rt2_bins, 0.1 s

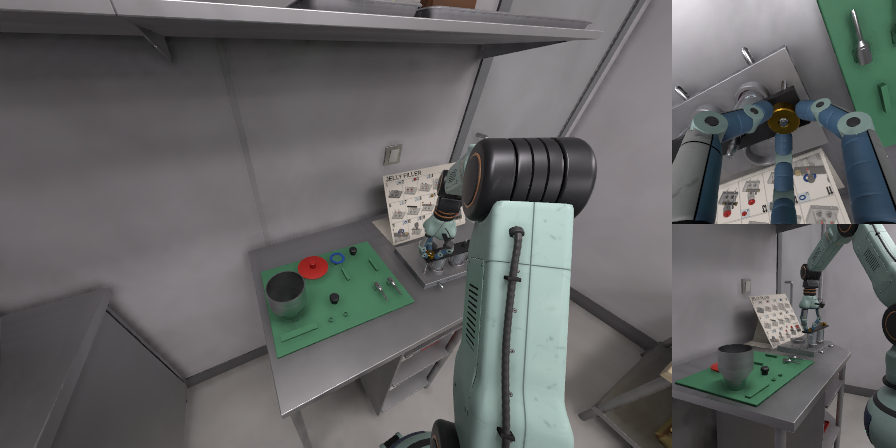R 366 -376 138, 0 -1 -100, 92 40 0, 26, tips 0 -20 147, 18 10 148, -19 11 148. Base. Camera 48 167 665, 70 -39 -60, -49 -87 0

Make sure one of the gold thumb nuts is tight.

0 128 128 128 128 128 128 240 128 132 125 124 126 126 131 126 126 128 128 128
